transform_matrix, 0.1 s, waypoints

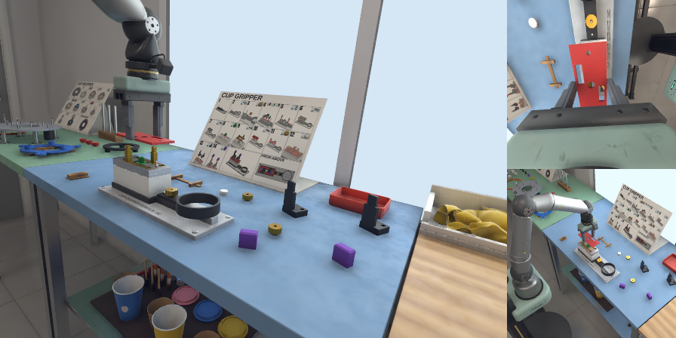R 475 -7 150, 0 0 -100, -100 -1 0, 58. Base. Camera 116 -573 246, 79 56 -25, 59 -80 8
matrix: 0.005 -1.000 0.002 0.475 -1.000 -0.005 0.003 -0.007 -0.003 -0.002 -1.000 0.150; gripper: 0.058
base: 0.000 0.000 0.000

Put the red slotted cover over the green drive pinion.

matrix: 0.007 -1.000 -0.002 0.466 -1.000 -0.007 0.002 -0.008 -0.002 0.002 -1.000 0.140; gripper: 0.047
